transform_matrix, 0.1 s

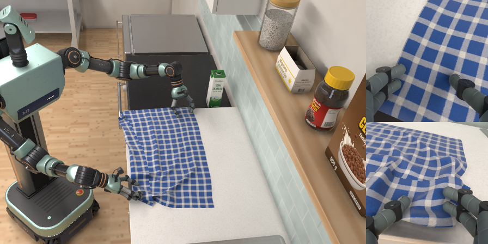R 735 -4 930, 61 63 -49, 77 -61 18, 45, tips 0 -32 145, 12 30 146, -12 30 147. L 595 524 929, 48 -13 -87, -37 -93 -6, 64, tips 0 40 146, 12 -38 147, -12 -44 146. Camera 1348 -702 2194, -38 62 -68, 80 59 9
right matrix: 0.181 0.775 0.606 0.735 0.486 -0.606 0.630 -0.004 0.855 0.180 -0.487 0.930; gripper: 0.045; thumb: 0.000 -0.032 0.145; index: 0.012 0.030 0.146; middle: -0.012 0.030 0.147
left matrix: 0.796 -0.374 0.476 0.595 -0.354 -0.925 -0.135 0.524 0.491 -0.061 -0.869 0.929; gripper: 0.064; thumb: 0.000 0.040 0.146; index: 0.012 -0.038 0.147; middle: -0.012 -0.044 0.146

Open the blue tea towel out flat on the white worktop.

right matrix: 0.183 0.776 0.604 0.735 0.487 -0.605 0.630 -0.003 0.854 0.178 -0.488 0.928; gripper: 0.046; thumb: 0.000 -0.033 0.145; middle: -0.012 0.030 0.146
left matrix: 0.800 -0.374 0.469 0.595 -0.356 -0.925 -0.130 0.523 0.483 -0.063 -0.873 0.926; gripper: 0.056; thumb: 0.000 0.035 0.146; index: 0.012 -0.033 0.147; middle: -0.012 -0.043 0.146
